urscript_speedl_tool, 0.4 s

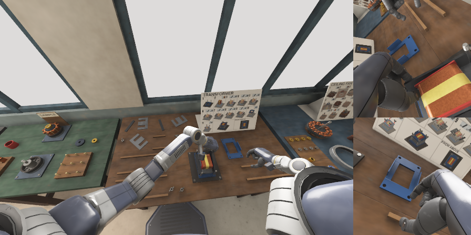R 410 656 244, -18 98 -1, -8 0 100, 24, tips 15 20 124, 15 74 125, 6 43 74, -10 41 66, -21 39 59. L 194 676 301, 3 100 1, -100 3 -9, 0, tips 15 -39 124, 16 -54 124, 7 -44 66, -10 -42 59, -21 -40 54. Base. Camera 1543, 0 76 65, 100 0 0

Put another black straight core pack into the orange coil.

speedl(in_tool([0.000, 0.000, 0.000, 0.00, 0.00, 0.00]), a=5) # right
rq_move(192) # right
set_thumb([0.000, 0.000, 0.000]) # right
set_index([0.000, 0.000, 0.000]) # right
set_middle([0.000, 0.000, 0.000]) # right
set_ring([0.000, 0.000, 0.000]) # right
set_little([0.000, 0.000, 0.000]) # right
speedl(in_tool([0.000, 0.000, 0.000, 0.00, 0.00, 0.00]), a=5) # left
rq_move(236) # left
set_thumb([0.000, 0.019, 0.001]) # left
set_index([-0.002, -0.019, 0.002]) # left
set_middle([-0.002, 0.000, 0.014]) # left
set_ring([0.000, 0.006, 0.009]) # left
set_little([0.002, 0.005, 0.008]) # left
set_base([0.000, 0.000, 0.000])
